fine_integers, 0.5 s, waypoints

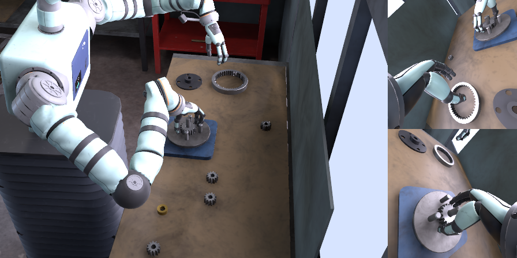R 417 -39 915, 0 0 -100, 81 59 0, 56, tips 12 5 105, 20 73 106, 5 74 106. L 492 232 990, 0 0 -100, -63 78 -1, 47, tips 13 -9 105, 20 -69 105, 5 -69 105. Camera 484 -1050 1822, -4 74 -67, 100 5 0
41678,-3924,91488,14179,28018,29,5625,1237,487,10471,1982,7330,10566,547,7413,10569,49183,23179,99045,-10474,29591,-88,4733,1271,-939,10465,1980,-6914,10532,523,-6950,10534

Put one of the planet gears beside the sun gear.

42309,-5433,96295,14836,27683,18,4804,1237,888,10472,1986,6916,10566,549,6910,10569,49189,23203,99039,-10473,29588,-72,4752,1237,-863,10463,1979,-6959,10455,526,-6929,10530
